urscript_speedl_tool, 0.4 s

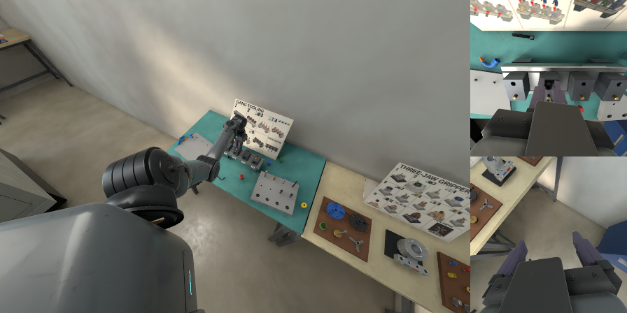R 431 695 -267, 62 79 3, 20 -11 -97, 94. L 24 819 648, 0 100 0, 75 0 -66, 18. Base. Head 76 56. Camera 1800, 0 83 56, 100 0 0

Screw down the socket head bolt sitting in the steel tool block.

speedl(in_tool([0.000, 0.000, 0.000, 0.00, 0.00, 0.00]), a=5) # right
rq_move(0) # right
speedl(in_tool([0.001, -0.001, 0.000, 0.00, 0.02, -2.01]), a=5) # left
rq_move(207) # left
set_base([0.000, 0.000, 0.000])
set_head([0.00, 0.00])
